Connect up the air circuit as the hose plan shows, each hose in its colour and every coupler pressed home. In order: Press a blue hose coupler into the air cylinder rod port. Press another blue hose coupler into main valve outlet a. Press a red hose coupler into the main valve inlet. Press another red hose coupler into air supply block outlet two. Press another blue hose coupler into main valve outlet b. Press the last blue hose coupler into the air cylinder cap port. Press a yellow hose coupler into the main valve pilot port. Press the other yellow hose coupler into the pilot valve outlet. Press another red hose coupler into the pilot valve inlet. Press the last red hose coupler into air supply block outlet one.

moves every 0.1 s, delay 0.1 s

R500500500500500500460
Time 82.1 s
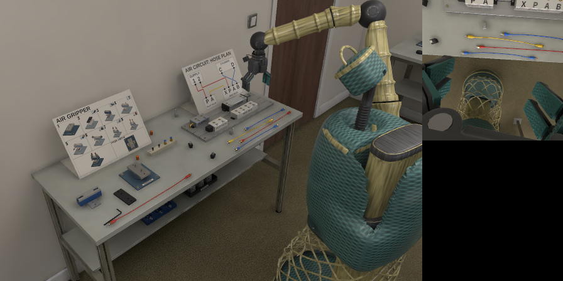C535 R558722687500600501585500552112e671629670

R501502502500500500460
R503504506500499499460
R508509514499493495460
R513515523498485490460
R518521532498480486467
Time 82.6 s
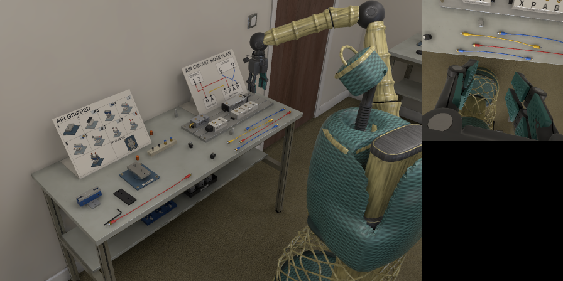C535 R561725692505600500581496558046e671630672

R521524537498478484500e485522526
R523525539498477483500e485523526
R525525541498476483500e485522522
R525526542498476483500e485520519
R525527541498476483500e485520518
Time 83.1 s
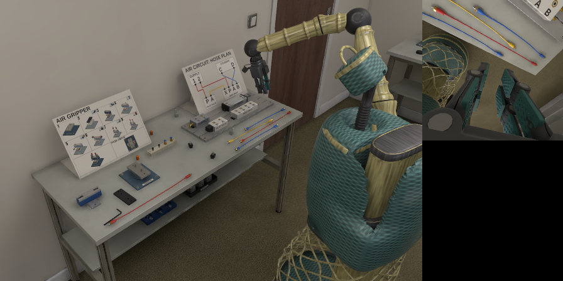C535 R573738713533594504547480586024e664642686

R525528541499477483500e486519516
R526529541499477483500e487519514
R526530540499477483500e488518513
R525531539499476483500e488517513
R525532537499476483500e489517512
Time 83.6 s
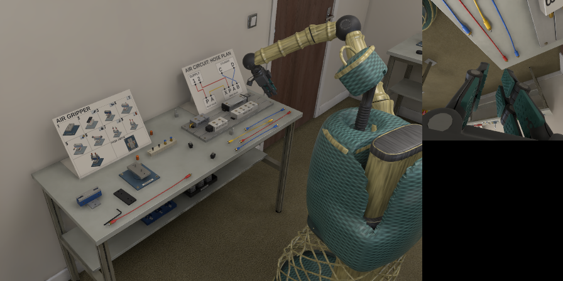C535 R586754735556581520500476597024e657652695

R524534536498476483500e490517511
R524537534498477484500e489517510
R523538532499477484500e489517510
R521539527499477484500e489517509
R517538523499478485500e488517508
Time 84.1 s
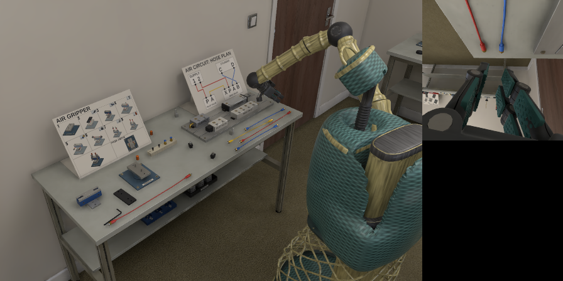C535 R599773754565563543454488588024e652662701

R513531516499483489500
R508522509499489493500
R504511504
R501504501500498499500
hold
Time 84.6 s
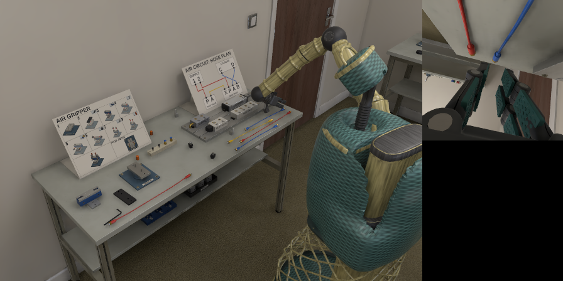C535 R604786760563554556435498576024e647669704

hold
R500500500
R503504501
R506509503501500501492
R506513504e502508506
R504514503e500509506
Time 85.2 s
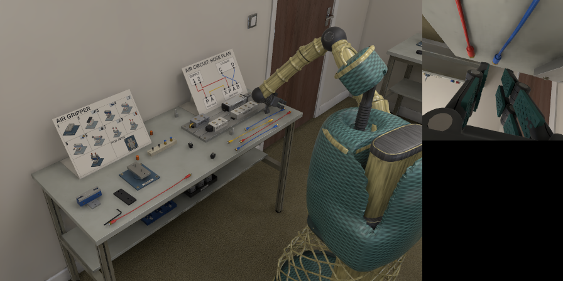C535 R605788761562554556435497576019e647669705

R502512501e498508504
R501508500e497506503
R500505500
R500502500500500500484
hold
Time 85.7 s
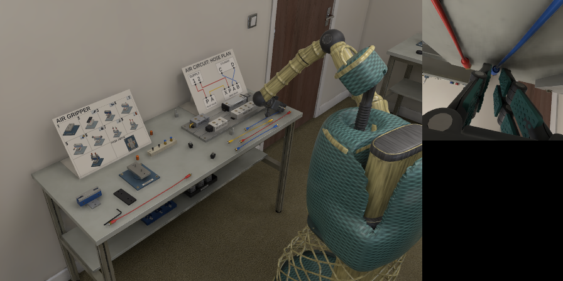C535 R606793762562554556435497576016e647673707

hold
hold
hold
R503495500499502501500
R507487499498504503500
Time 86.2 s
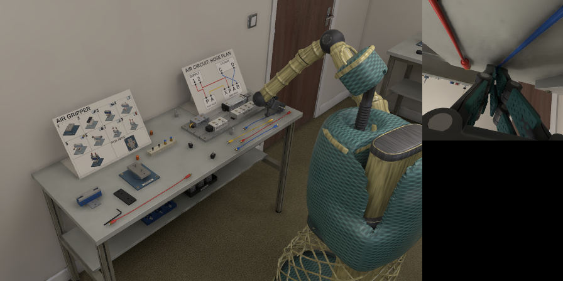C535 R606794762562554556435497576005e647673707

R510471500494506509500e539482501
R509456501489506515500e561475501
R503447504486505519500e570476500
R494445506485503521500e567483500
R485449507486505524500e560493502
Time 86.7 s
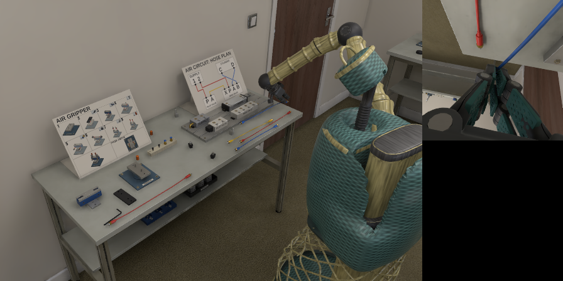C535 R610777762554573542442496581005e669663707

R479456508489507527500e551501504
R472462509492510527500e535506505
R464466510494513526500e520508506
R456473512495515525500e509511508
R452482513496516526500
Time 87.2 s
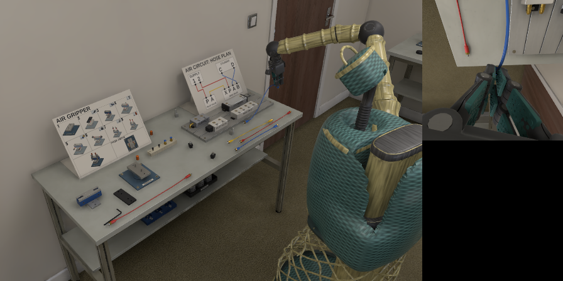C535 R597753766518596521458488590005e691663709

R452492515496516526500
R453499516496517526500
R455507516495518526500e502525515
R456514516495517526500
R460523517496517526500
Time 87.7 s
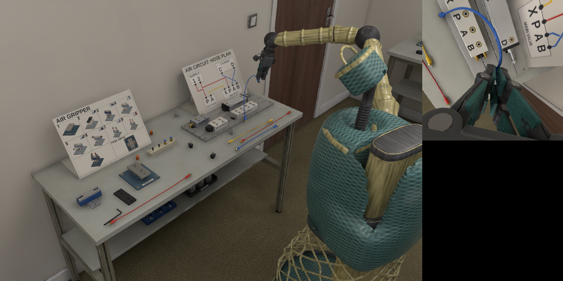C535 R572750774479597512494486599005e690673715

R463530517496517526500
R470537516496515522500
R479540515497511516500e499531514
R488533511498506509500
R496522505
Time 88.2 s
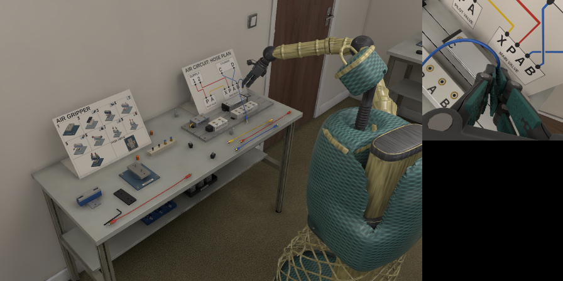C535 R555766782447583515524498597005e690688723

R499510501
hold
hold
hold
R500504499
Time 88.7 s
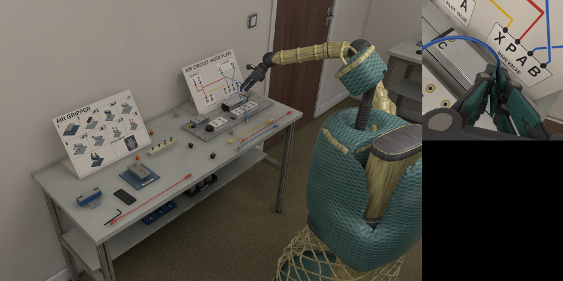C535 R554772784444582515526500597005e689692724

R500509499501500500500
R500512500
R500512500
R500510500
R500508499
